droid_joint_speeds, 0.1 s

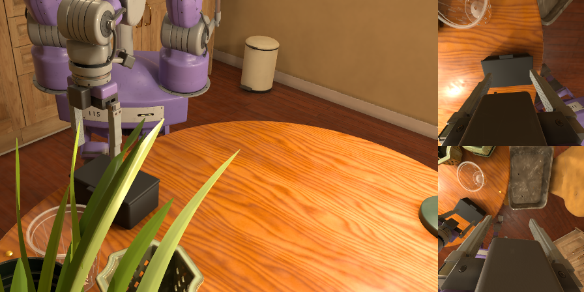R joints 6 26 61 1 81 -7, 529 -235 360, 0 0 -100, 0 -100 0, 80. L joints -23 16 106 -3 82 -15, 434 -18 154, 0 0 -100, -61 -79 0, 80. Torso joints 262. Camera 1129 85 600, -83 15 -53, 13 99 9

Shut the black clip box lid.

done
